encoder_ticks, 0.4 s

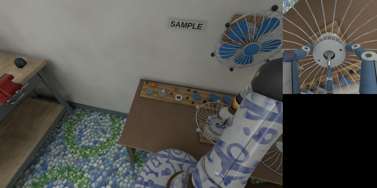R joints 15 28 -14 117 12 36 -66, 422 -183 878, 0 0 -100, 87 49 0, 97, tips 0 -58 147, 49 27 147, -49 26 147. Torso joints 530. Base. Camera 14 168 1548, 61 14 -78, 23 -97 0
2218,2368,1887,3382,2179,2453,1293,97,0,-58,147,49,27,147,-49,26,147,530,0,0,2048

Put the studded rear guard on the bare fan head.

2217,2366,1888,3388,2179,2448,1292,82,0,-39,145,22,12,142,-21,13,142,530,0,0,2048
